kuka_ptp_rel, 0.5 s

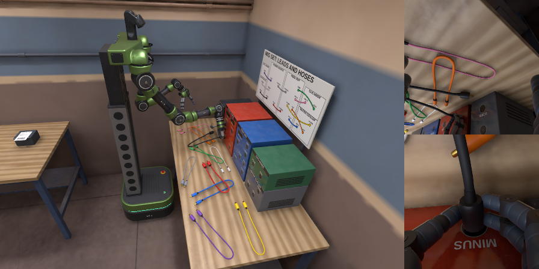R joints -18 29 65 -41 -97 -73, 652 -123 56, 17 0 -99, 0 100 0, 19, tips 0 -18 145, 12 18 146, -12 18 146. L joints 16 -15 136 3 -76 -152, 428 262 163, 22 -31 -93, 82 58 0, 126, tips 0 75 146, 12 -74 147, -12 -74 147. Torso joints 638. Base. Camera 164 -1505 1061, 19 81 -56, 98 -20 4

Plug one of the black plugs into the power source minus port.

R: PTP_REL {A1 0.12, A2 0.78, A3 -1.37, A4 0.05, A5 0.50, A6 0.27}
R: GRIP(4.0)
L: PTP_REL {A1 -0.06, A2 0.13, A3 -0.15, A4 -0.06, A5 -0.03, A6 0.05}
